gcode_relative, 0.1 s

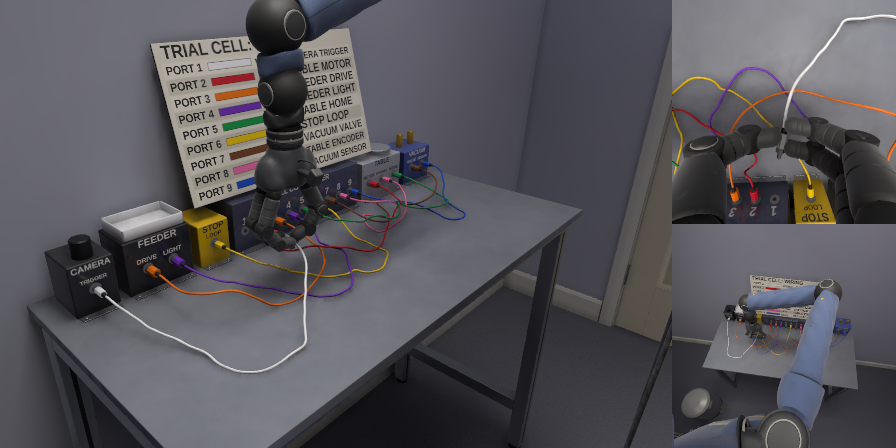R 705 -199 90, 0 -2 -100, 50 87 -2, 2, tips 0 -14 159, 15 10 160, -15 11 161. Camera 330 552 505, 33 -85 -41, -93 -36 0

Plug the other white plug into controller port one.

G91 G1 X13.3 Y-14.1 Z-3.3 A-2.4 B1.3 C2.1 S0.0
M100 (thumb) 0.0 1.1 -0.9
M100 (index) 0.0 0.0 -1.0
